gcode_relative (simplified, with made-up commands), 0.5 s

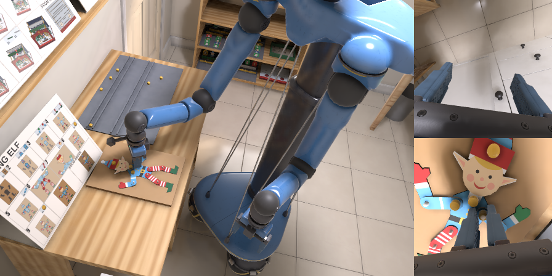R 579 -172 31, 0 0 -100, -23 -97 0, 17. L 407 303 28, 3 1 -100, -26 97 0, 94. Base. Camera 964 578 1120, -47 -49 -74, -80 58 13

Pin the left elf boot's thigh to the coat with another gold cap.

T1 G91 G1 X-0.7 Y-0.3 Z6.0 A0.0 B0.0 C0.0 S24.5
